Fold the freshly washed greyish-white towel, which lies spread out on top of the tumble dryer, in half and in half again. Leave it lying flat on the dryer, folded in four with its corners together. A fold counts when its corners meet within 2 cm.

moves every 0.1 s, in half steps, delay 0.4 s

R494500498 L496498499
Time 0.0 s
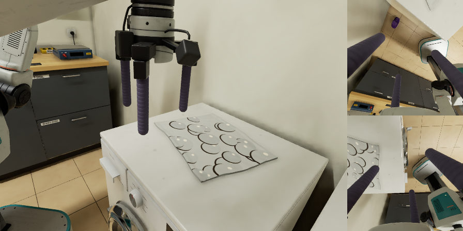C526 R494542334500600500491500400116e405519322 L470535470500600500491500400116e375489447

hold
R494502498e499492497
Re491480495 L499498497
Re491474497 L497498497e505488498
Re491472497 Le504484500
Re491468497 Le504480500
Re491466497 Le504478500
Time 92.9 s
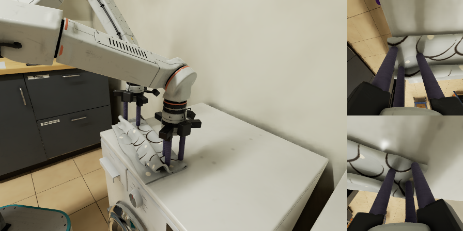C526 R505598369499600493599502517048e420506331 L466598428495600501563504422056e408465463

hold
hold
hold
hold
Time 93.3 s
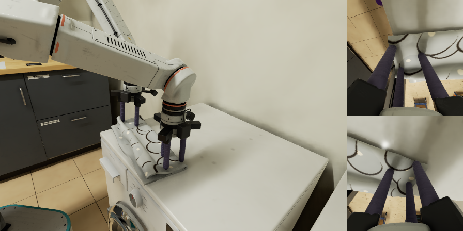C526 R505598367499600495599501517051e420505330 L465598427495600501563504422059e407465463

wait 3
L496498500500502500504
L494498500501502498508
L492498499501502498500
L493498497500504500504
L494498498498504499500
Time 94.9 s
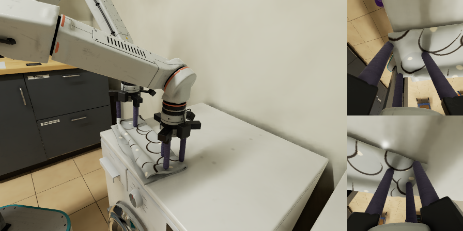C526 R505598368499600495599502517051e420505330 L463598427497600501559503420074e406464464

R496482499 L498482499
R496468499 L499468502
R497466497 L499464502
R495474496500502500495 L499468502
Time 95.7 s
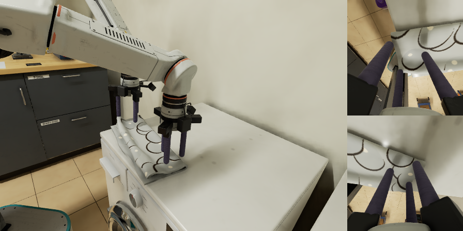C526 R505592368499600495599501516049e419501329 L463591428497600501559503420074e402461466

R466496466502500490500 L482496497
R463498463502500490492 L475498499500502500511
R464498465499500491500 L472498500
R466496470499500491493 L474498501503502499509e493498506
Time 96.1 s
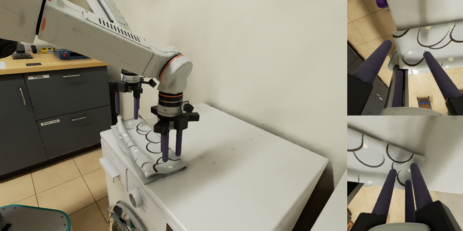C526 R502591364504600495599497516029e417492324 L463589428496600501559503419095e401460467

R476498478501500492500 L480498501
R487500484500500494500 L485500499500502500500
R495506492501500496500 L492506499
R499510497 L496514500
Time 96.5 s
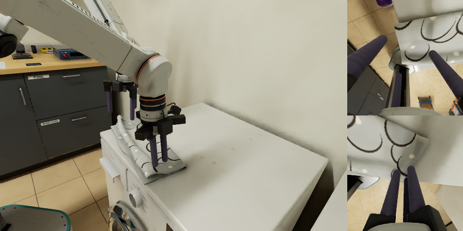C526 R495591357512599495598489516014e412480317 L457589428497600501558503418115e398458468

R498516499 L498520499
R496518499 L499522497
R496518499 L498520499
R496514499 L498518499
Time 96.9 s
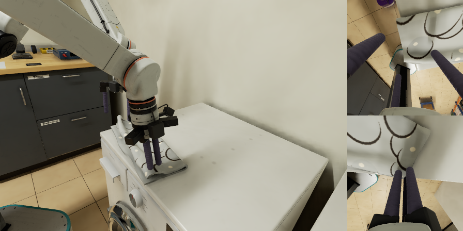C526 R494592355515599496598486516014e411477315 L456591429497600501557503418115e398459468

R496510499 L499514497
R499508497500500500511 L501512498500500500493
R503506499500500504500 L503506499
R508504501501500509520 L504500500500502500487
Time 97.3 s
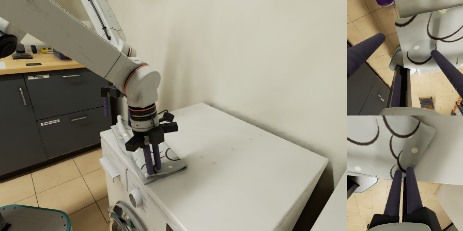C526 R493596355515599496598486516014e412479316 L456596429497600501557503418115e401461467

R510504502503500510500 L504498500
R509502499504500508511 L504500500500500500494
R509502499 L504500500
R508504501503500503512 L504498500502502501495
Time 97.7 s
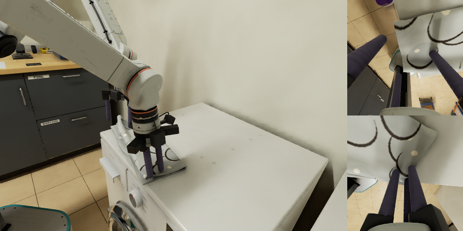C526 R495597356512599496598489516036e414483316 L457597429496600501556503417102e403462466

R510502502 L504498500
R511504500501498503510 L504500500500500500494
R512502502 L504498500500500500500
R510502502501500503511 L504498500499502502494
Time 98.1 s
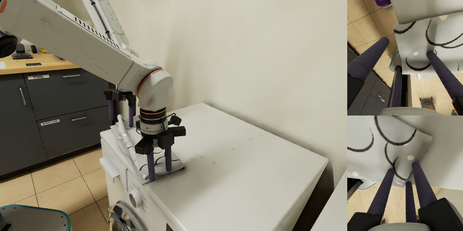C526 R497597356507600498598493516059e416487316 L458598429496600502556504417091e404463466

R511502500 L504498500
R510504502500500500511 L504498500500502500494
R510500502500500500500 L504498500502502501500
R510502502502500501511 L504498500502502501494
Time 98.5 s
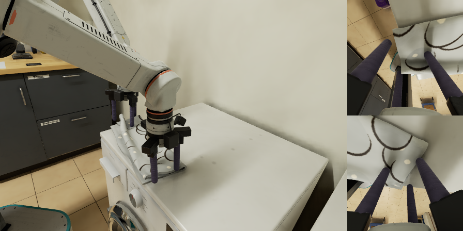C526 R500597356505600498599496517081e417491316 L459598429496600502555504417079e404463466

R511502500 L504498500
R510502502501500498511 L504500500500502500494
R510500502501500498500 L504498501499502502500
R508502501 L504498501501502503500
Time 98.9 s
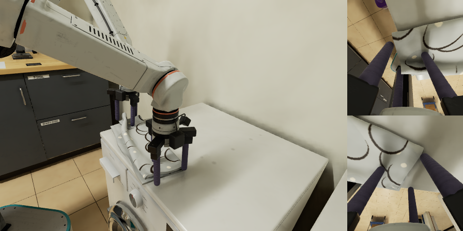C526 R503598357503600499599497516103e419495318 L461598429495600502554504416067e405464466

R506502500
hold
hold
hold
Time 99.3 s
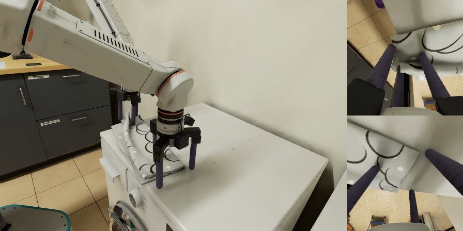C526 R505598358503600499599498516114e420498319 L462598430494600502552505415061e406465466

L496500499502498494505
L494502498505496491506e499492485
L494502498509498493500
L496504499512498496506
L497502501510498497500
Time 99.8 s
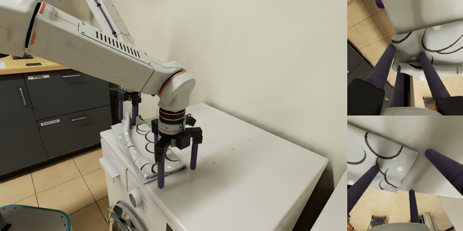C526 R505598358503600499599498516114e420498319 L462598430495600503553505415061e406464465

L499500504503498499505
L500502506
L502502507499498502506
L502502507
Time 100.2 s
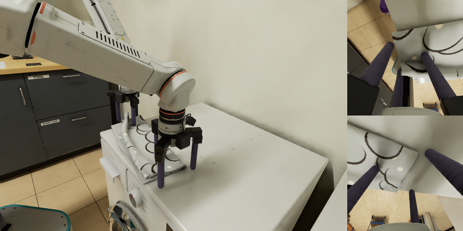C526 R505598358503600499599497516114e420498319 L462598430499600510555509417073e406462459

L500502506500500500506
L500502506498498499500
L500502506
hold
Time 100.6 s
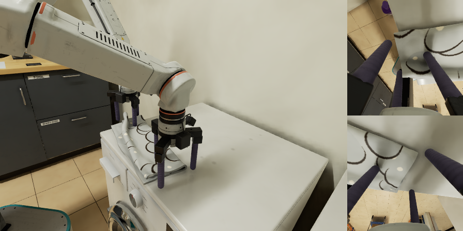C526 R505598358503600499599497516114e420499319 L462598431499600509556508417084e406462460

hold
hold
R499496497 L497494501
R501490498 L497486501
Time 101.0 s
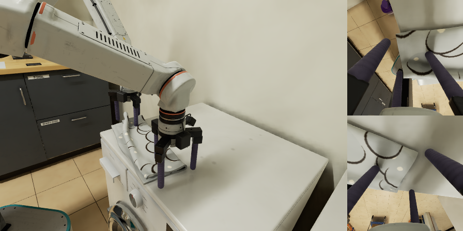C526 R505598358503600499599497516114e420499319 L463598432499600508556507418090e405463462

R498484499 L496480499
R498478499 L497476497
R497478497 L495474496
R495480496500500500486 L495474496500500500495
R493482497501502503500 L498476495498500499500
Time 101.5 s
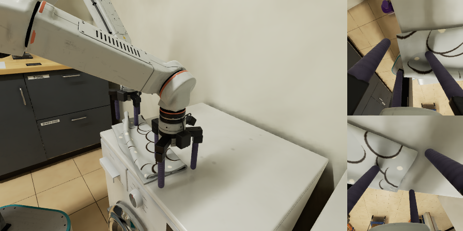C526 R506597358503600499599497516114e419497319 L463597433499600508556507418090e404461462

R491484497501502503475 L499480491494498498490e495504519
R487486495501502503500 L498484489492498499500
R483488494501502503492 L498484489492498499496
R481492493501502503500 L500488489494498500500
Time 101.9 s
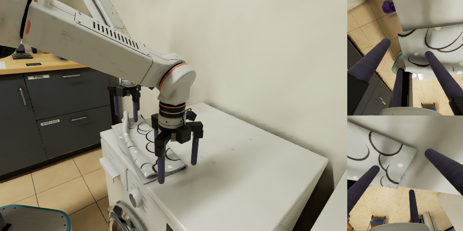C526 R505592357503600499599497516114e419495319 L462591432499600508556507418086e401459463

R485492494501502503500 L500492489496498500500
L498494493
R496498499 L496496499498500499500
hold
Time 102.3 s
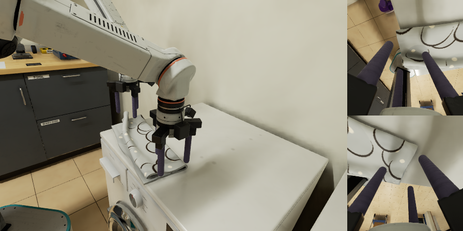C526 R503590357501600500599499515081e418492317 L462588430500600502558502418076e399459467

R496498499 L498500499
L499498497
R497498497500500500504 L497498497500500500504
R493498489498500499500 L484498496504496500500
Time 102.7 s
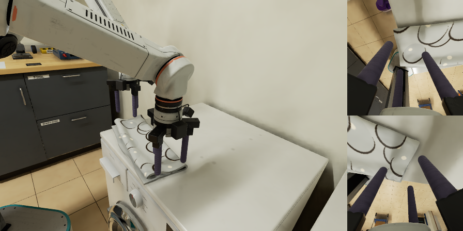C526 R502589356500600500599500514081e417491316 L462588429500600500558500419076e398459469

R489500479495500496500 L466500494511492500507
R483504477495500496500 L463504486509494499500
R482508479 L467510479504498500500
R487516489 L477518483503500499500
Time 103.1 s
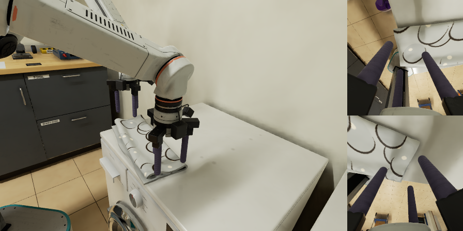C526 R501589356500600500599500514081e417491316 L462588429500600500559500419076e398458467

R493522495 L488526491e519508484
R497524497497500501500 L495530496501500498500
R498522499 L498528499501500498497
R496518499 L498522499
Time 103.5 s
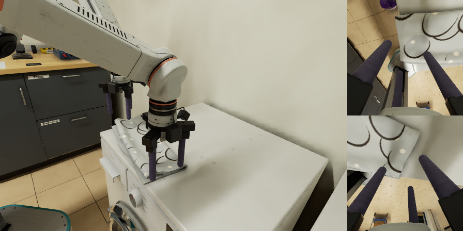C526 R499591352502600497599499514085e416488314 L455590426500600506561504421083e398455459

R497512497 L498516499e518518503
R496506499 L499510497
R498504499500500500503 L498506499500500500505
R501502503 L499502502
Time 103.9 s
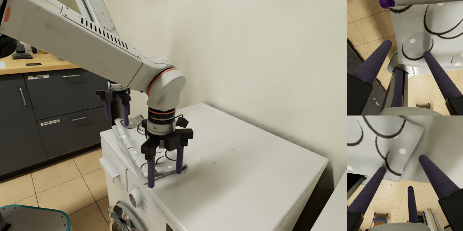C526 R498597352501600496599500514085e417490315 L454597426501600507561505421082e402457456

R506500507500500500497 L500502504500500500511
R508500507 L500502504
R508500507 L500502506499500502506
R510500508500500500497 L502502507
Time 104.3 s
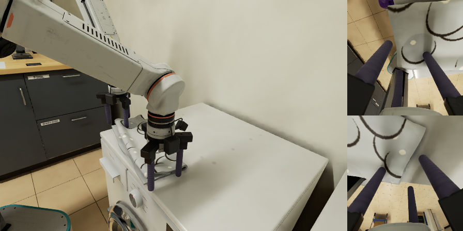C526 R498598352501600496599499514088e417492315 L454599425501600506561504421081e403458457

R509500510500500500497 L500502506500498500506
R508500507 L500502506
R508500507 L500502506500500500506
R510500508 L500500506
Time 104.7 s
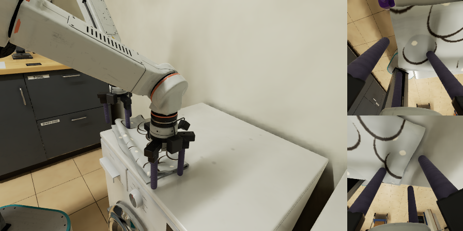C526 R501598353501600497599500514081e418494317 L455599427500600505561504421097e403459459

R509500510 L500500506503500499507
R507500509 L500500506
R508500507 L500502506500500500500
R505500504
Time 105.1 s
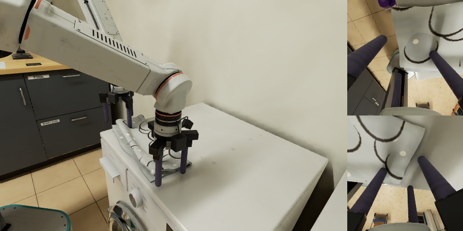C526 R503598356501600497599500514079e419497320 L456599428501600504562503421108e403459461

hold
L497500501
hold
hold
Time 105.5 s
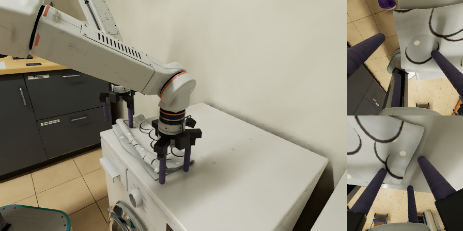C526 R505598358501600497599500514079e420500322 L456599429501600504562502421115e402459462

R498500499501500498500
R498502499504500495500
R498502499505500493500
R498502499502500494505
hold
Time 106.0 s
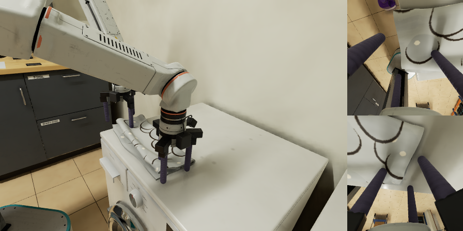C526 R505598358501600497599499514079e420500322 L456599429501600504562502421115e402459462

R502502501500500500511
R504502500
R504502500500500500506
R504502500
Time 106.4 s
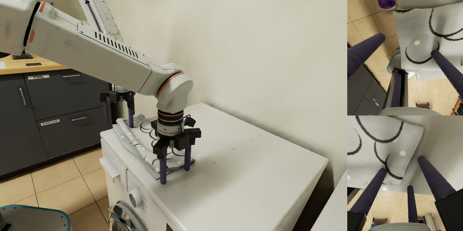C526 R506599358505600499599495514084e419497320 L456599429501600504562502421115e402459462

R504502500500500500506
R504502500
R504502500500500500506
R504500500
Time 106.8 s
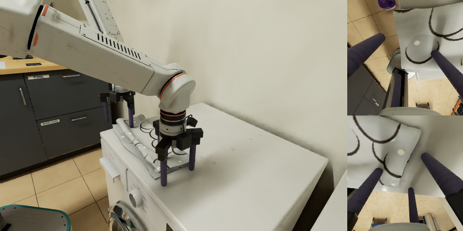C526 R507599358504600499599496514096e420500321 L456599429501600504562502421115e402459462

R504500500
hold
hold
hold
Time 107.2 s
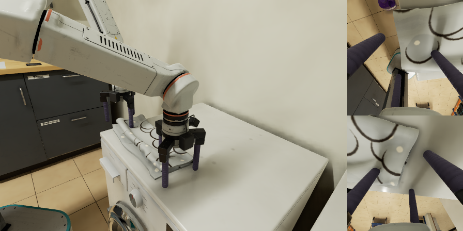C526 R508599358503600500599497514107e420502322 L456599429501600504562502421115e402459462

L498492499498500499497
L498484499497498497494
L498478499495498496500
L497472497491500495496
L496470499489500494500
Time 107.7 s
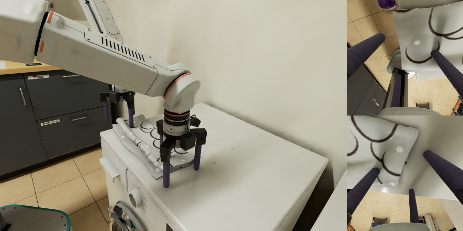C526 R509599359504600500599496514108e421502322 L456598429501600504562502421115e402459463

L497472501489500494495
L498476499489498494500
L497480497488498493495e480510544
L496484499483500489500
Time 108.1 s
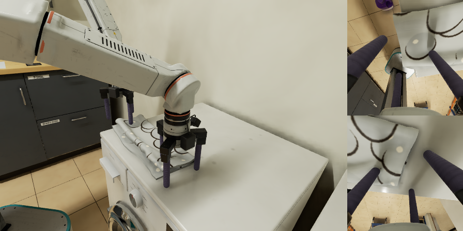C526 R509599359504600500599496514108e421502322 L456594429505600498562495422105e396457468

L495486502478500483494
L490486503477500481500
L488488504475500480494
L487488506474500478500
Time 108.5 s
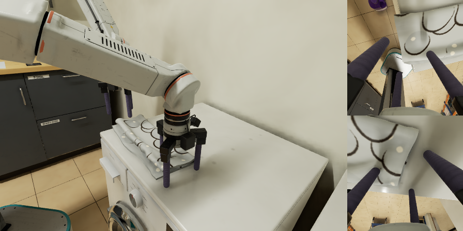C526 R509599359504600500599496514108e421502322 L456589429510599489562485423095e389458479

L485488507476500478493
L487490506482500485500
L493494502488500491500
L494496498492500493500
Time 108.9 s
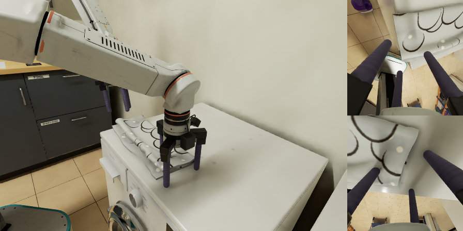C526 R509599359504600500599496514107e421502322 L454586431524592471558462428083e377463495

L489496494491502495500e487510512
L487494495489502496500e493494497
L493494502492500493500e497482486
L500496506496498492500e504482484
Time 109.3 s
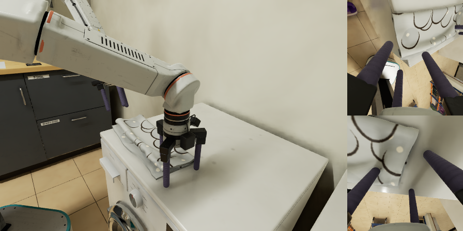C526 R509599359504600500599496514108e421502322 L452585432534585459553447434076e369469504

hold
Le511492489
hold
Le511492489
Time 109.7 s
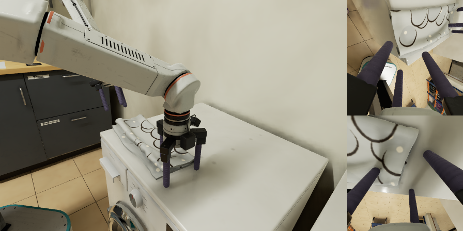C526 R509599359504600500599496514107e421503322 L451584432538580454550440438076e367465501

hold
L498498499e510494491
hold
Le508494490
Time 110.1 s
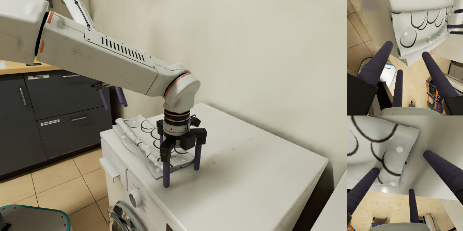C526 R509599359504600500599496514108e421503322 L451584432539580454550440438076e368463499

hold
Le511494489
hold
Le510494491
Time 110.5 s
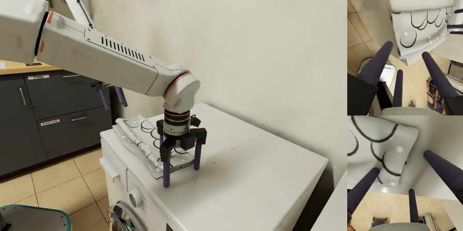C526 R509599359504600500599496514108e421503322 L451584432539580454550440438076e369462497

hold
Le511494489
hold
Le511496489
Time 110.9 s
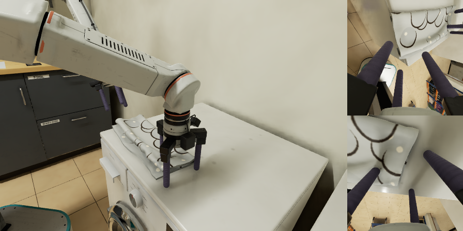C526 R509599359504600500599496514108e421502322 L451584432539580454550440438076e370460495

hold
Le511494489
hold
Le509494486
